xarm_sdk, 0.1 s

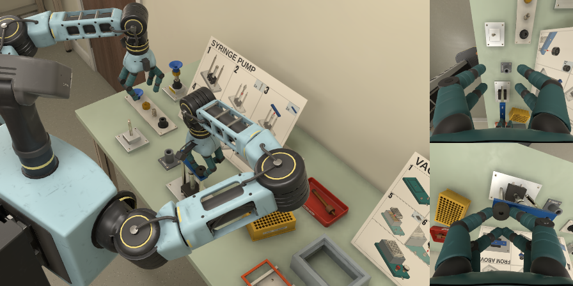R 422 -122 165, 9 0 -100, 9 100 0, 21, tips 19 -19 131, 19 18 131, -19 7 127, -19 -5 127. L 497 149 251, 0 3 -100, 94 -35 -1, 49, tips 19 33 131, 19 -33 131, -19 -33 131, -19 33 131. Base. Camera -255 -612 1069, 59 40 -70, 56 -83 0
right.set_servo_cartesian([421.8, -122.1, 164.6, 179.8, 5.4, 175.1])
right.set_gripper_position(160)
right.move_thumb(18.7, -18.8, 130.6)
right.move_index(18.6, 18.4, 130.8)
right.move_middle(-18.6, 7.1, 126.9)
right.move_ring(-18.6, -5.0, 126.8)
left.set_servo_cartesian([496.7, 149.0, 250.7, -179.6, -1.6, 69.5])
left.set_gripper_position(373)
left.move_thumb(18.7, 32.6, 130.8)
left.move_index(18.6, -32.6, 130.7)
left.move_middle(-18.6, -32.9, 131.0)
left.move_ring(-18.6, 32.5, 131.0)
base.move(0.0, 0.0, 0.0)

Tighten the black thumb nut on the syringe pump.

right.set_servo_cartesian([422.5, -120.4, 164.7, 180.0, 5.1, 179.9])
right.set_gripper_position(57)
right.move_thumb(18.7, -17.8, 130.1)
right.move_index(18.6, 16.4, 129.8)
right.move_middle(-18.6, 7.1, 126.5)
right.move_ring(-18.6, -5.0, 126.3)
left.set_servo_cartesian([496.8, 149.1, 250.6, -179.6, -1.7, 69.5])
left.set_gripper_position(378)
left.move_thumb(18.7, 33.4, 130.8)
left.move_index(18.6, -32.9, 130.8)
left.move_middle(-18.6, -33.7, 131.0)
left.move_ring(-18.6, 33.6, 131.1)
base.move(-0.1, 0.0, 0.0)
